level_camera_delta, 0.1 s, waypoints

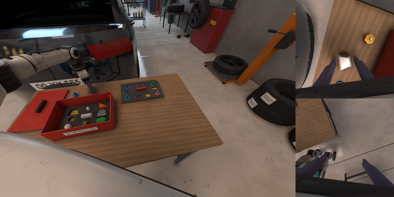R 442 187 65, 0 100 0, 96 0 -29, 128. L -396 495 512, 0 100 0, 62 0 -79, 66. Base. Head 17 49. Camera 520, 0 76 65, 100 0 0

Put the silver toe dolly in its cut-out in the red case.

R500500500 L500500500501501500460 B500500500 E499500
